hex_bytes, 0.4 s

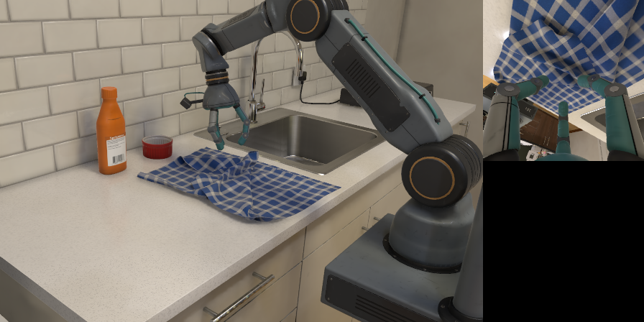R -17 397 1168, 20 96 -18, 48 6 87, 53, tips 0 -35 147, 29 17 147, -30 17 147. Camera 1412, 2 36 93, 100 -5 0

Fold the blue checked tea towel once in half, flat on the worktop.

83062C81A6C3660AD0A05800800800800800800800800800
